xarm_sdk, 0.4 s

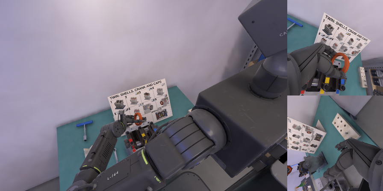R 234 -258 173, 27 96 1, 55 -15 -82, 81, tips 13 -9 104, 18 88 105, 3 88 105, -11 88 102, -23 86 87. L 416 180 297, -10 -90 -42, -86 -13 49, 60, tips 13 -3 104, 18 -75 105, 3 -74 105, -10 -69 102, -23 -70 92. Base. Camera -35 369 976, 61 -33 -72, -51 -86 -4
right.set_servo_cartesian([233.7, -257.9, 173.2, -89.5, -35.0, -15.9])
right.set_gripper_position(850)
right.move_thumb(12.7, -8.5, 103.6)
right.move_index(17.6, 87.6, 104.8)
right.move_middle(3.3, 87.6, 105.3)
right.move_ring(-10.5, 87.8, 102.3)
right.move_little(-23.3, 86.2, 86.7)
left.set_servo_cartesian([416.3, 179.8, 296.7, 130.9, -49.9, -39.8])
left.set_gripper_position(630)
left.move_thumb(12.8, -2.5, 104.5)
left.move_index(18.0, -75.4, 105.1)
left.move_middle(3.4, -74.4, 105.2)
left.move_ring(-10.4, -69.0, 102.4)
left.move_little(-23.3, -70.3, 92.0)
base.move(0.0, 0.0, 0.0)

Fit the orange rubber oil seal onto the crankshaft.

right.move_thumb(12.8, -9.3, 103.4)
right.move_index(17.5, 87.5, 104.9)
right.move_middle(3.2, 87.9, 105.2)
right.move_ring(-10.6, 87.8, 102.4)
right.move_little(-23.2, 86.3, 86.4)
left.set_servo_cartesian([411.8, 274.0, 280.1, 108.2, -44.8, -21.6])
left.set_gripper_position(475)
left.move_thumb(13.7, -18.5, 104.2)
left.move_index(17.9, -65.8, 105.1)
left.move_middle(3.4, -68.9, 104.8)
left.move_ring(-10.4, -67.2, 102.4)
base.move(0.1, 0.2, 0.0)
